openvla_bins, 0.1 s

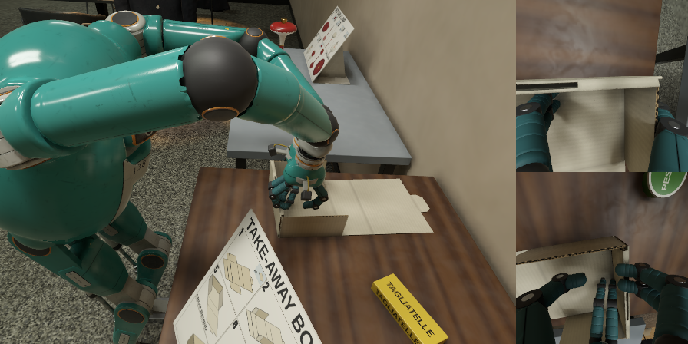R 87 83 801, -13 71 69, -99 -11 -8, 37, tips 0 -29 129, 12 24 129, -12 28 130. L 71 33 932, -28 66 70, 1 -73 69, 122, tips 0 70 146, 12 -68 148, -12 -70 147. Base. Camera 637, 5 -78 -63

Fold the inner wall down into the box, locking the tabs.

128 129 129 128 128 128 88 128 128 128 128 129 129 128 128 128 128 128 128 127 128 128 239 128 128 128 128 128 128 128 128 128 128 128 128
